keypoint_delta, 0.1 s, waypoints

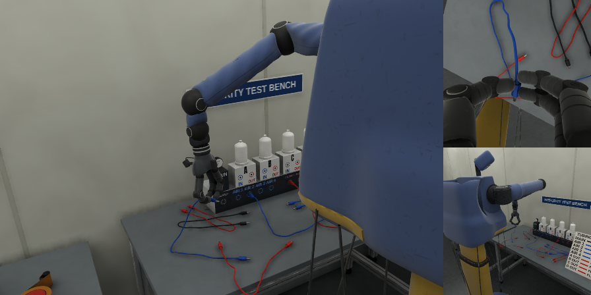R -78 597 1163, 10 99 -8, 51 2 86, 4, tips 0 -15 159, 15 9 160, -15 13 161. Base. Camera 799, -2 32 95, 100 6 0

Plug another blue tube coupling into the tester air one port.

R489443494474498492477501479t500520487i500486492m500484491 B500500500
